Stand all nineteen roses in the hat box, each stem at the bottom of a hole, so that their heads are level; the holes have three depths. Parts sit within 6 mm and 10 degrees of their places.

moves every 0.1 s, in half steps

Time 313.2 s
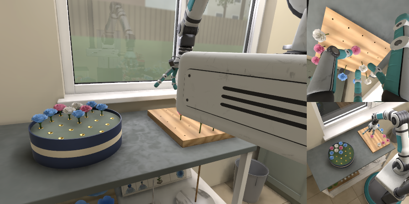C516 R534543449497600502506498600056t500464647i612464629m521529647r479529647l387463629e552410375

R515572507
R498570499
R497562498
R498552499
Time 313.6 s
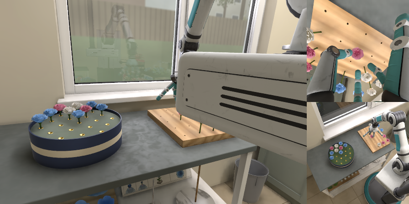C516 R536559450497600502506498600056t500464647i612464629m521529647r479529647l387463629e551419383

R501542498
R501532498
R501522498
R499510497
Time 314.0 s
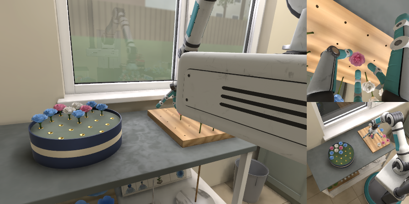C516 R536567450497600502506498600056t500464647i612464629m521529647r479529647l387463629e550424387

R501502498
R501498498
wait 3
R499498497
hold
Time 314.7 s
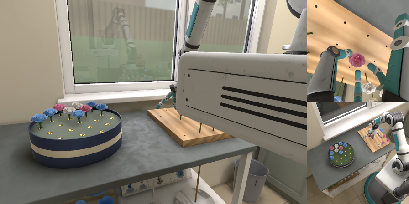C516 R535567450497600502506498600056t500464647i612464629m521529647r479529647l387463629e550424387

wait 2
Rt500503500m498497500r502496500
Rt500507500m496495500r504494500
Rt500510500m494492500r506491500
Rm494491500r504495499
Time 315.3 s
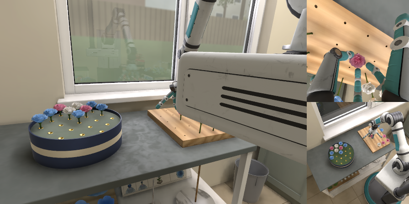C516 R535567450497600502506498600041t500472647i612464629m517524647r483523647l387463629e550424387

Rt500505500m497496500r504495499
Rt500501499m500499499r502498499
Rt500505498i499500501m498498498r503495498l501500501
Rt500508496i494502505m496495497r504494497l504502504
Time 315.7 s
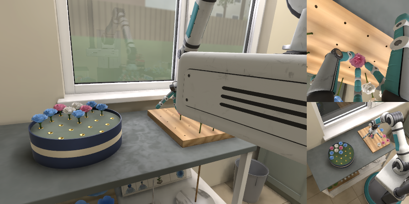C516 R535567450497600502506498600039t500472647i612464630m516522647r484522647l388463630e550424387

Rl507503506
Rt500505498i494502505m497497499r503495498l507503506
Ri494502505l506502505
Ri494502505l506501504
